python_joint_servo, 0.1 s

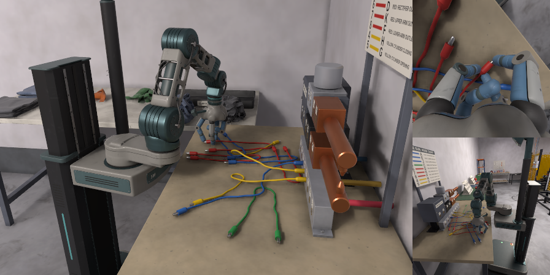R joints 6 -87 20 112 -3 48 -14, 270 339 22, -3 0 -100, -13 99 0, 7, tips 0 -14 160, 45 0 156, 0 13 158, 23 0 98. Torso joints 554. Base. Camera 758 -962 601, -35 86 -38, 93 36 -2
arm.servo_j([0.103, -1.515, 0.356, 1.952, -0.048, 0.843, -0.252])
arm.gripper.move(0.007)
arm.move_thumb(0.000, -0.014, 0.160)
arm.move_index(0.045, 0.000, 0.156)
arm.move_middle(0.000, 0.013, 0.158)
arm.move_ring(0.023, 0.000, 0.098)
torso.move(0.554)
base.move(0.000, 0.000, 0.000)

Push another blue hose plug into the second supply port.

arm.servo_j([0.103, -1.517, 0.356, 1.953, -0.046, 0.841, -0.252])
arm.gripper.move(0.000)
arm.move_thumb(0.000, 0.004, 0.152)
arm.move_index(0.048, 0.000, 0.157)
arm.move_middle(0.000, 0.001, 0.153)
arm.move_ring(0.023, 0.000, 0.099)
